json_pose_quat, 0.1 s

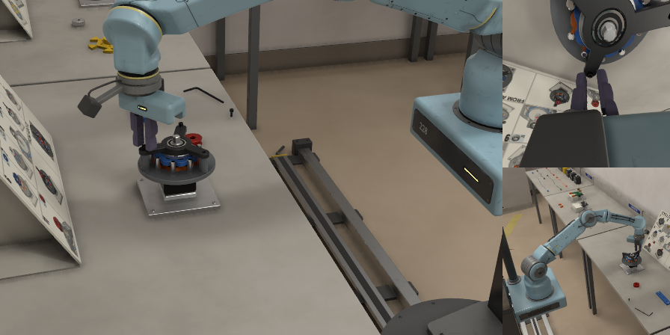R 736 32 118, 0 0 -100, -63 78 0, 15. Base. Camera 921 1213 743, -26 -83 -49, -96 29 2
{"arm": {"position": [0.736, 0.032, 0.118], "rotation": [0.002, -0.334, 0.943, 0.000], "gripper": 0.015}, "base": [0.000, 0.000, 0.000]}

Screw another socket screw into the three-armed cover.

{"arm": {"position": [0.737, 0.033, 0.118], "rotation": [0.002, -0.477, 0.879, 0.000]}}
